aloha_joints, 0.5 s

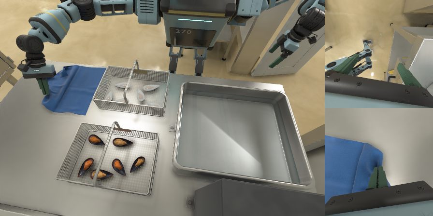R joints -36 115 56 52 117 -57 -46, 625 -651 935, 51 3 -86, 39 -90 20, 2. L joints 76 121 -43 135 -58 77 -82, 265 419 955, -4 -21 -98, 98 -19 0, 110. Torso joints 350. Camera 987 -38 1514, -52 -9 -85, -15 99 -1
[1.330, 2.117, -0.754, 2.360, -1.008, 1.344, -1.434, 1.00, -0.631, 2.015, 0.974, 0.902, 2.049, -0.996, -0.811, 0.02, 0.350]

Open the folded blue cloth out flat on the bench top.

[1.330, 2.117, -0.756, 2.360, -1.009, 1.343, -1.436, 1.00, -0.432, 2.003, 0.878, 1.185, 1.585, -1.040, -0.564, 0.03, 0.350]
